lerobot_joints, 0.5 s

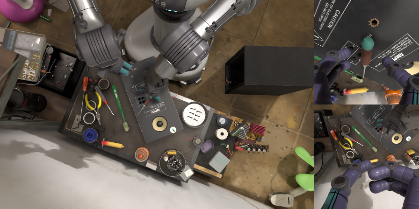R joints 151 3 38 90 -21 -69 -49, 322 -47 379, 0 0 -100, 0 100 0, 0, tips 0 0 96, 8 7 72, -8 7 72. L joints 107 -22 13 96 64 10 -144, 331 33 69, 25 -6 -97, 22 97 0, 34, tips 0 23 96, 8 -23 97, -8 -23 97. Torso joints 64. Camera 417 100 989, -8 -3 -100, -36 93 0
{"right_j1.pos": 151.0, "right_j2.pos": 3.3, "right_j3.pos": 38.3, "right_j4.pos": 90.1, "right_j5.pos": -21.2, "right_j6.pos": -69.4, "right_j7.pos": -48.7, "right_grip.pos": 0, "right_thumb_x.pos": 0.0, "right_thumb_y.pos": 0.1, "right_thumb_z.pos": 96.0, "right_index_x.pos": 7.6, "right_index_y.pos": 7.1, "right_index_z.pos": 71.7, "right_middle_x.pos": -7.6, "right_middle_y.pos": 7.1, "right_middle_z.pos": 71.7, "left_j1.pos": 107.2, "left_j2.pos": -21.7, "left_j3.pos": 12.9, "left_j4.pos": 95.7, "left_j5.pos": 64.3, "left_j6.pos": 10.0, "left_j7.pos": -144.4, "left_grip.pos": 41, "left_thumb_x.pos": 0.0, "left_thumb_y.pos": 22.9, "left_thumb_z.pos": 95.7, "left_index_x.pos": 7.6, "left_index_y.pos": -22.7, "left_index_z.pos": 96.5, "left_middle_x.pos": -7.6, "left_middle_y.pos": -22.7, "left_middle_z.pos": 96.5, "t1.pos": 64.3}

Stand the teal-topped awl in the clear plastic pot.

{"right_j1.pos": 151.0, "right_j2.pos": 3.2, "right_j3.pos": 38.3, "right_j4.pos": 90.1, "right_j5.pos": -21.2, "right_j6.pos": -69.4, "right_j7.pos": -48.7, "right_grip.pos": 0, "right_thumb_x.pos": 0.0, "right_thumb_y.pos": 0.4, "right_thumb_z.pos": 96.1, "right_index_x.pos": 7.6, "right_index_y.pos": 7.0, "right_index_z.pos": 71.6, "right_middle_x.pos": -7.6, "right_middle_y.pos": 7.0, "right_middle_z.pos": 71.6, "left_j1.pos": 105.1, "left_j2.pos": -22.3, "left_j3.pos": 11.7, "left_j4.pos": 93.5, "left_j5.pos": 64.4, "left_j6.pos": 9.5, "left_j7.pos": -144.4, "left_grip.pos": 29, "left_thumb_x.pos": 0.0, "left_thumb_y.pos": 15.3, "left_thumb_z.pos": 95.5, "left_index_x.pos": 7.6, "left_index_y.pos": -16.6, "left_index_z.pos": 96.4, "left_middle_x.pos": -7.6, "left_middle_y.pos": -16.6, "left_middle_z.pos": 96.4, "t1.pos": 64.4}
